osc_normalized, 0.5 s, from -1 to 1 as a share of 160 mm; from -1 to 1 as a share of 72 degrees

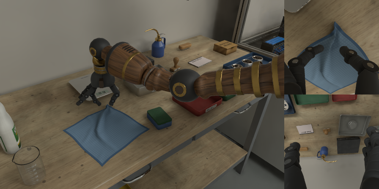R 669 21 1326, 0 0 -100, 0 100 0, 126, tips 0 -75 145, 23 74 147, 0 74 147, -23 74 147. L 699 468 950, 0 0 -100, -59 -81 0, 31, tips 0 25 145, 23 -102 129, 0 -24 147, -23 -103 129. Camera -30 840 1522, 66 -51 -55, -61 -79 1

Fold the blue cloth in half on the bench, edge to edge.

[0.000, 0.000, 0.000, 0.000, 0.000, 0.000, -1.00, 0.000, 0.000, 0.000, 0.000, 0.000, 0.000, 0.000, 0.000, 0.000, 0.000, 0.000, 0.000, 0.002, -0.024, -0.005, 0.001, -0.003, -0.028, 0.52, 0.000, 0.000, 0.000, 0.000, 0.000, 0.000, 0.000, 0.000, 0.000, 0.000, 0.000, 0.000]
